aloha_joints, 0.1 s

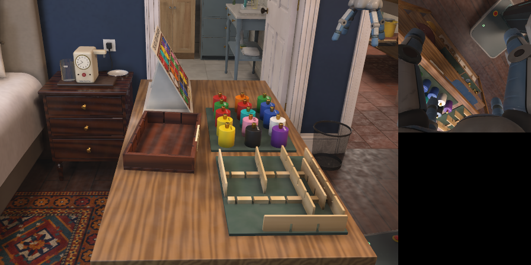R joints 103 -69 -14 103 -30 91 -93, 252 -270 304, 0 0 -100, 0 100 0, 160, tips 0 -93 158, 93 0 158, 0 93 158, -93 0 158. Torso joints 592. Base. Camera 1134 991 585, -21 -88 -43, -97 22 2
[1.793, -1.208, -0.236, 1.798, -0.529, 1.580, -1.627, 1.00, 0.000, -0.093, 0.158, 0.093, 0.000, 0.158, 0.000, 0.093, 0.158, -0.093, 0.000, 0.158, 0.592, 0.000, 0.000, 0.000]

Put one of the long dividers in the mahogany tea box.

[1.823, -1.246, -0.215, 1.779, -0.520, 1.578, -1.628, 1.00, 0.000, -0.093, 0.158, 0.093, 0.000, 0.158, 0.000, 0.093, 0.158, -0.093, 0.000, 0.158, 0.592, 0.001, 0.000, 0.001]
